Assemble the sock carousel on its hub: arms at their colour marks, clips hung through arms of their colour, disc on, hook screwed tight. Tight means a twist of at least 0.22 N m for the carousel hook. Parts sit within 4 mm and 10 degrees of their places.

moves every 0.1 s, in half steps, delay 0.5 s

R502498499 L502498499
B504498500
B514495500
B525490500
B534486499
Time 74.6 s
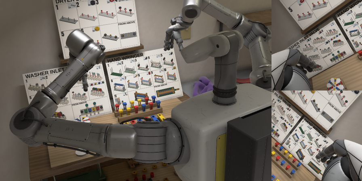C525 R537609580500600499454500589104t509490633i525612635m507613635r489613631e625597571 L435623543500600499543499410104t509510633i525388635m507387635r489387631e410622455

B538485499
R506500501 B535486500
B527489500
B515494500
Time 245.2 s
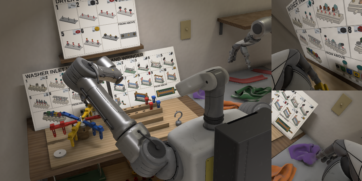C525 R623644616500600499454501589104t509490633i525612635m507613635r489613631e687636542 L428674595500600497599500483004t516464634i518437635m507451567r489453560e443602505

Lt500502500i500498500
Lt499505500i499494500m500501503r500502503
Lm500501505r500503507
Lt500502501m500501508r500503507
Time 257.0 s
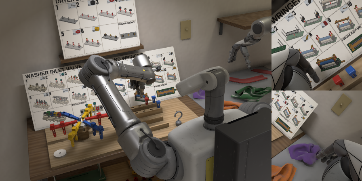C525 R623644616500600499454501589104t509490633i525612635m507613635r489613631e687636542 L495675617499600498531499405014t515471634i516428635m507453580r489456571e457605519

L499498498502500499500
hold
L499506496
L501522492e502508506
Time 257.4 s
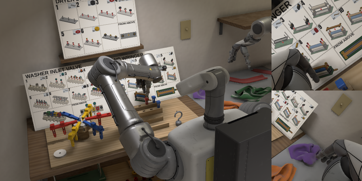C525 R623644616500600499454501589104t509490633i525612635m507613635r489613631e687636542 L501677623499600499531499405014t515471634i516428635m507453580r489456571e462608524

L501530492e503510508
L499526493
L499520496
L500512497
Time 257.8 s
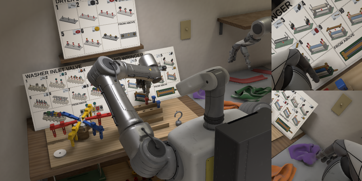C525 R623644616500600499454501589104t509490633i525612635m507613635r489613631e687636542 L501677623500600499531499405014t515471634i516428635m507453580r489456571e462608524

L500506497
hold
hold
Lt500499500i500501500
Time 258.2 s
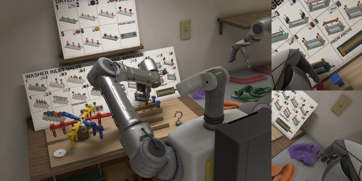C525 R623644616500600499454501589104t509490633i525612635m507613635r489613631e687636542 L501683622500600499531499405014t515471634i516428635m507453580r489456571e461610524

Lt500496500i500504500
hold
Lt500496500i500505500
Lt500497500i500505500
Lt501497500i501505500
L500494497t499500500i500501500
